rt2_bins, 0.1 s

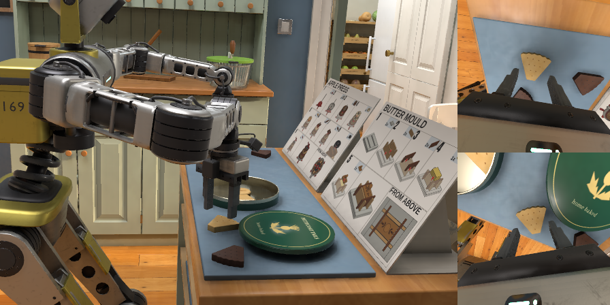R 366 -139 60, 0 0 -100, 68 -74 0, 60. L 411 470 60, 0 0 -100, 100 -6 0, 60. Base. Camera 274 -1185 471, 10 96 -26, 100 -9 5

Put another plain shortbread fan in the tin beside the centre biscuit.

0 128 128 123 128 128 128 117 128 128 128 128 128 128 117 128 128 128
